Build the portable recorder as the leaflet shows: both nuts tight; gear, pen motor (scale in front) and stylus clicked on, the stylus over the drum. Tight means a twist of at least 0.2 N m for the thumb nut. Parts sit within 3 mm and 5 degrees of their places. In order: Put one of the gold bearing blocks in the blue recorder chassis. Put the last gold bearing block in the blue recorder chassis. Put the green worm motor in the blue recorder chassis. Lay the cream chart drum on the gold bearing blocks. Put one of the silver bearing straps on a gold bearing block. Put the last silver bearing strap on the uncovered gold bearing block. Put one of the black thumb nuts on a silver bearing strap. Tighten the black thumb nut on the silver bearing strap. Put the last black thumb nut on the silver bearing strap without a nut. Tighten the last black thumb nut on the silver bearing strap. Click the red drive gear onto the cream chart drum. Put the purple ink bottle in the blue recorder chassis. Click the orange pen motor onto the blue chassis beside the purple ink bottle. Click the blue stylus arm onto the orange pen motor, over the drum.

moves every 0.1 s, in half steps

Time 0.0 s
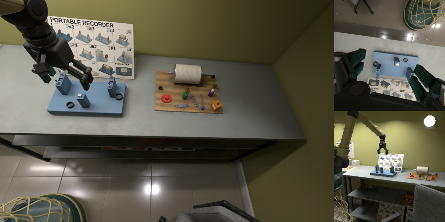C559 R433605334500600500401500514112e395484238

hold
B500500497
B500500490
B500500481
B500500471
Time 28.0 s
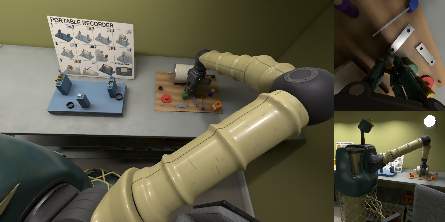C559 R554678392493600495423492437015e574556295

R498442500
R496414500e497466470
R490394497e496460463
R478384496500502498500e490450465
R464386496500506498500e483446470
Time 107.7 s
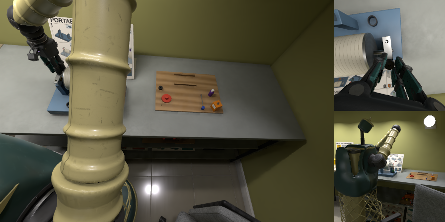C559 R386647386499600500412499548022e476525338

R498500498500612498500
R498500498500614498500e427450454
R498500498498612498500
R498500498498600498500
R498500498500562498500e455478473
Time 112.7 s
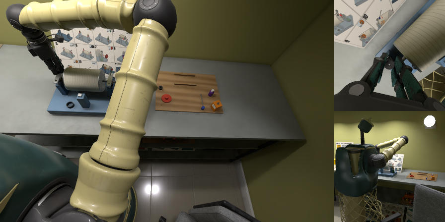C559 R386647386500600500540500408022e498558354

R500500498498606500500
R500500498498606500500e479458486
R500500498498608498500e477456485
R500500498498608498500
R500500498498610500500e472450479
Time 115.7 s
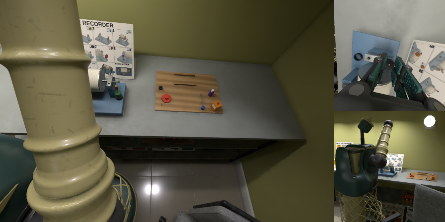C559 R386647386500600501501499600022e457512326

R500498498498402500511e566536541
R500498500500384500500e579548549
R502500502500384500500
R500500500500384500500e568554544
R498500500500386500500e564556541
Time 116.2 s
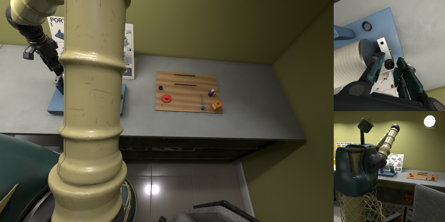C559 R386646385500600500412500548033e475524338

R500500500500384500500
R500500500500384500500e550558536
R498500500500388500500
R500502500500388500500e541558531
R500500500500390500500e537556528
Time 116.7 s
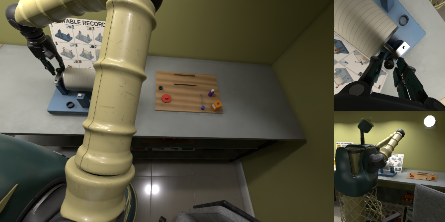C559 R386646385500600500410500456033e489539347

R500500500500392500500e532554524
R500500500500390500500
R498502498500388500500e524550521
R498500500500392500500e524550521
R500502500500394500500e520546516
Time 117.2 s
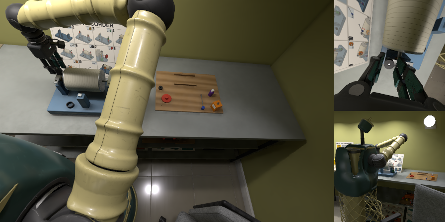C559 R386646386500600500501500400033e496553353

R500500500500394500500e517542514
R498500498500394500500e515542514
R500500500502396500500e513538511
R500502500500394500500e513540511
R500500500500394500500
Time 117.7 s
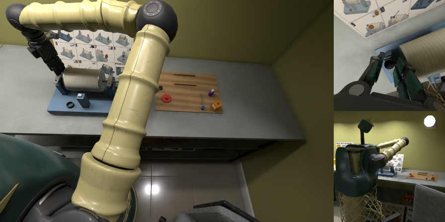C559 R386646385500600500584500446033e500564356

R500502500500396500500e509534509
R498500500500394500500e509536509
R500500498500394500500e507536509
R500500500500394500500e507530507
R500500498500394500500e505530507
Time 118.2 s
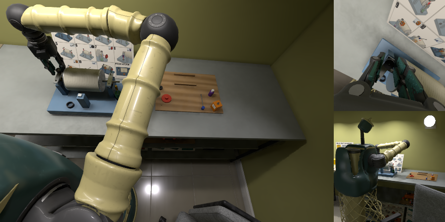C559 R386647385500600500591500541033e502573358

R498500500500396500500e503528506
R500500500500420500500
R500500500500460500500
hold
hold
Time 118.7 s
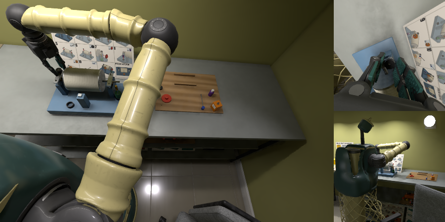C559 R386646385500600500562500578033e503577359

hold
R500500500500544500467e500494498
R500500500500586500500e498482496
R498500500500602500500e494474495
R500498498500602500500e495470493
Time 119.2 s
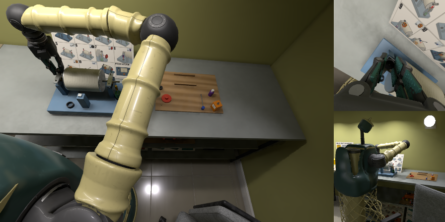C559 R386647386500600500596500529022e502573359

R500498498500602500500e493470493
R500498498500604498500e491470493
R500498498500602498500
R500500498500602500500e489464491
R500500498500604500500e489466491
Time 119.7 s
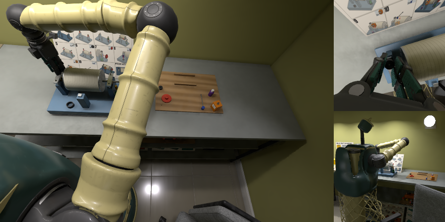C559 R386647386500600500578500437022e501565356

R500500498500606498500e487464491
R500500498500606500500
R500500498498608500500e483460488
R500500498498608500500
R500500498498608500500e479456486
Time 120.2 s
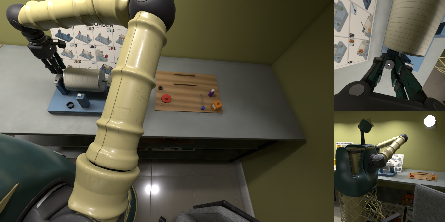C559 R386647386499600500489500401022e497554353

R500500498498608498500e477458485
R500500498498608498500e476456483
R500500498498606500500e472454481
R500500498498610500500e468450478
R500500498498612498500e464448476
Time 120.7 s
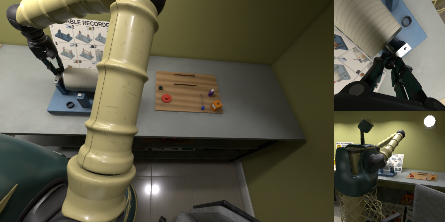C559 R386647386499600500409499458022e490541348

R500500498498612498500e461448474
R500500498500612500500e457446471
R500500498500596498500
R500500498500576498500e464462476
R500500498500566498500
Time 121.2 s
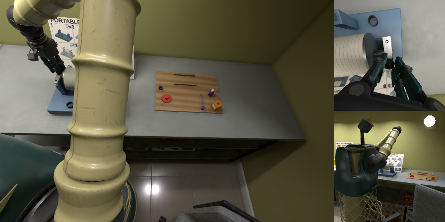C559 R386647386499600500410499543022e480528341

R500500498500564500500
R500500498500566500500e464468478
R500500498500564498500
R500500498500550498500e472478483
R500500500500478500500
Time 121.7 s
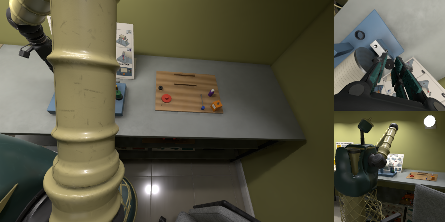C559 R386647386500600501439499579022e472521335

hold
hold
hold
hold
R500500500500496500514
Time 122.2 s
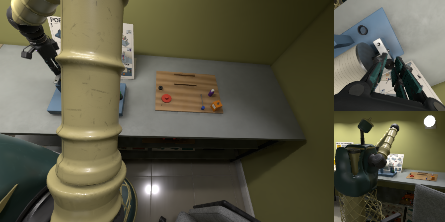C559 R386647386499600500428499569022e474523337

R500500500500496500508
R500500500500498500500
hold
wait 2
R500498500
R500494500
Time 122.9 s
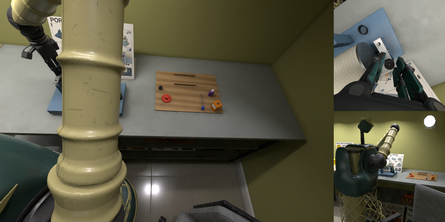C559 R386647386499600500427499569030e475523337

R500478500
R502458500
R510438503500494500500e528482483
R523424509500486500500e548486483
R550432520500472500500
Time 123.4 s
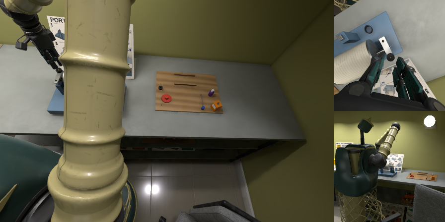C559 R388634387499600500424499565030e481519333

R575458528500456500500
R593492534500444500500e598534509
R602522539500440500500e603552515
R608538540500438498500e599560515
R611540538500436498500e597562511
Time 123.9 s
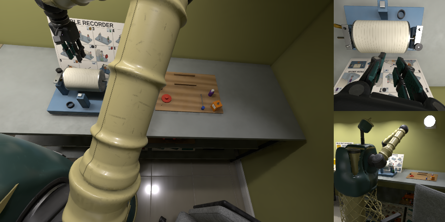C559 R413633396499600500402499520030e507529335

R609540532500434498500e594560502
R612542528500434498500e593558496
R616542525500434498500e594558488
R615540518500434500500e593556480
R616542511500434500500e591556474
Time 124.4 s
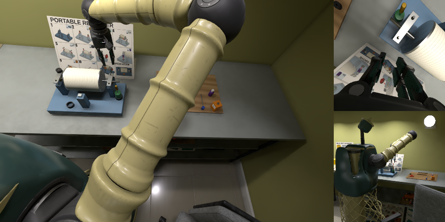C559 R444644404499600500409499459030e533545333

R616540503502434498500e588552465
R615540496502434498500e585548459
R614540490500434498500e581546455
R614540484500434498500e580546450
R611540480500436500500e576546446
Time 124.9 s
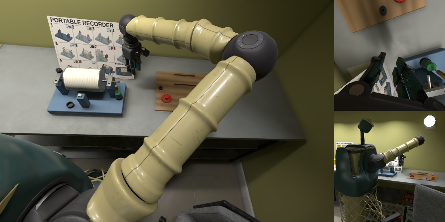C559 R476655402499600500450500414030e556559321

R613542478500436500500e573546442
R611542476500438498500e569546439
R599544479500444498500
R584546485500452498500
R559542490500464498500
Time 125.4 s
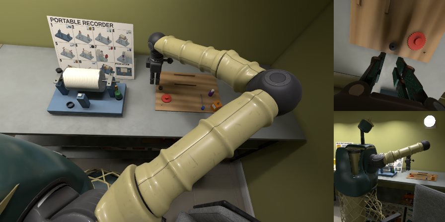C559 R504667397500600500502500400030e573570307

R533534494500480500500
R515524496500490500500e509518495
R504514498e504512498
R500506500e500504502
Re500498500
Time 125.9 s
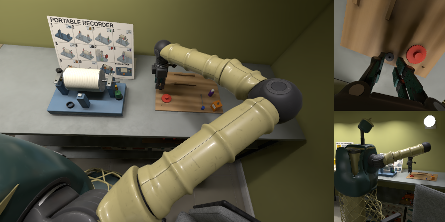C559 R509673396499600500512500401030e576574305

hold
hold
hold
hold
R500502500500500500513
R504506500
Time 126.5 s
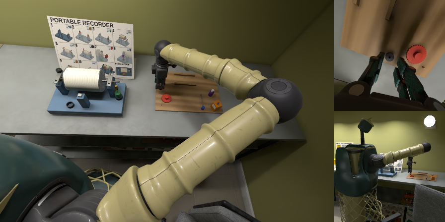C559 R509673396500600500512500401042e576574305

R508518503
R510526505500502498500
R510528505e502514504
R506524503e502516504
R504516500
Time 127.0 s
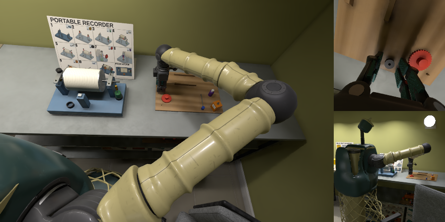C559 R511680397500600500511500401043e576577306

R500506500
R498502500
hold
hold
hold
R500498500500500500460
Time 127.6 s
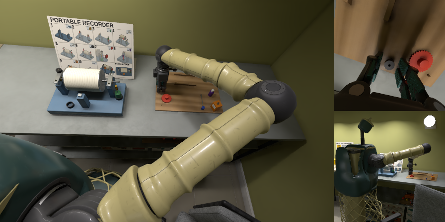C559 R511681397500600500511500401043e576577306

R500498500500500500460
R498498500500500500461
R498500500
hold
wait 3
R500496500
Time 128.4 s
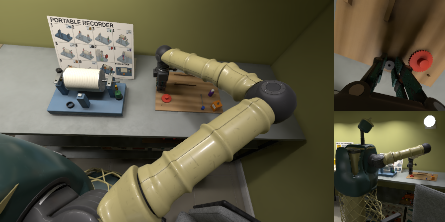C559 R511680397500600500511500401023e576577306

R500488500
R496468500500498500500
R492444499500494500500e501480490
R482418498500488500500e497470490
R468400497500480500500e493460489
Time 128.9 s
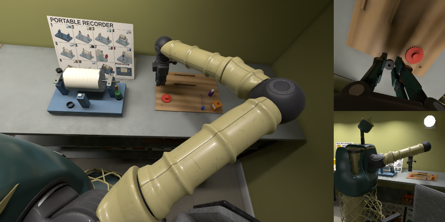C559 R509666397500600500518500402023e576573304

R449400492500466500500e486456498
R431410488498454500500e479458510
R417428487498446500500e474468521
R407446486498438500500e470478531
R403460485500434500500e466482539
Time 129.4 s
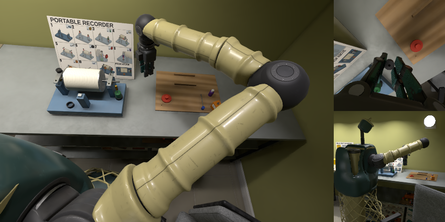C559 R488646393501600500562500421023e570563307

R401472487500434500500e463486542
R399478485500434502500e461492544
R399480485500434502500e459494546
R401480483500434500500e457496548
R405484484500436500500
